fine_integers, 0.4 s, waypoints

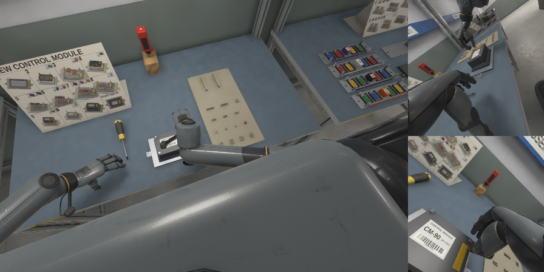R 457 -50 959, 9 -5 -99, 100 -2 10, 17, tips 16 29 124, 25 62 124, 6 62 124, -13 40 67. L 372 280 921, 7 -12 -99, -47 87 -14, 96, tips 17 16 120, 29 -109 121, 6 -110 123, -18 -110 119. Base. Head -20 66. Camera 106 -20 1637, 38 -14 -91, -35 -94 0
45742,-5012,95885,21768,21233,522,1658,1625,2881,12406,2486,6192,12439,560,6185,12413,-1311,4034,6680,37219,27961,92056,-7601,30017,-2080,9600,1747,1581,12029,2941,-10902,12132,560,-11039,12322,-1827,-10965,11927,0,0,0,-3528,11549

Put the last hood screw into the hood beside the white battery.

45064,-10516,97880,21764,21225,533,1608,1728,2984,12351,2486,6290,12439,560,6264,12472,-1329,3994,6611,37206,27943,92078,-7600,30015,-2075,9600,1747,1536,12032,2898,-10910,12128,560,-11057,12319,-1850,-10966,11924,0,-1,-1,-3518,11546
